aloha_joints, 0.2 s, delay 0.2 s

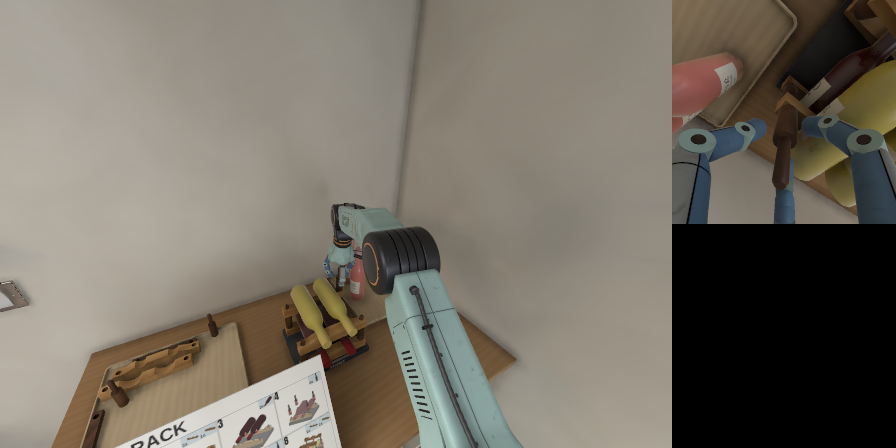R joints 14 47 57 3 65 -115, 660 -156 195, 12 0 -99, -17 99 -2, 39, tips 0 -27 146, 25 13 147, -24 14 147. Torso joints 320. Base. Camera 50 168 743, 80 -41 -44, -45 -89 0
[0.244, 0.819, 0.999, 0.050, 1.136, -2.001, 0.28, 0.000, -0.027, 0.146, 0.025, 0.013, 0.147, -0.024, 0.014, 0.147, 0.320, 0.000, 0.000, 0.000]

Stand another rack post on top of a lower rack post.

[0.207, 0.733, 0.972, 0.060, 1.175, -2.155, 0.31, 0.000, -0.030, 0.146, 0.026, 0.015, 0.147, -0.027, 0.016, 0.146, 0.321, 0.000, 0.000, 0.000]
